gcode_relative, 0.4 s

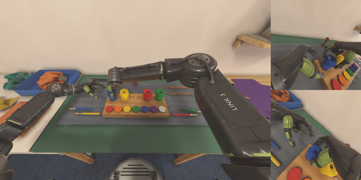R 505 157 105, -5 15 -99, 97 26 -1, 54, tips 15 12 125, 24 81 126, 6 81 126, -10 40 66, -21 39 59. L 518 233 101, -16 -85 -49, -98 18 1, 79, tips 15 1 125, 24 -93 126, 6 -93 126, -10 -40 66, -21 -39 60. Base. Head 0 45. Camera 104 3 531, 71 0 -71, 0 -100 0

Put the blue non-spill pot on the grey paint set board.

T1 G91 G1 X-0.1 Y0.2 Z34.1 A0.0 B0.0 C0.0 S35.9
T1 M100 (thumb) 1.2 14.4 -3.2
T1 M100 (index) -0.5 -11.0 -2.1
T1 M100 (middle) 0.1 -10.0 -2.3
T1 M100 (ring) 0.0 0.0 -3.7
T1 M100 (little) 0.5 -0.5 -3.5
T2 G91 G1 X-4.3 Y-26.0 Z0.1 A0.0 B0.0 C0.0 S78.9
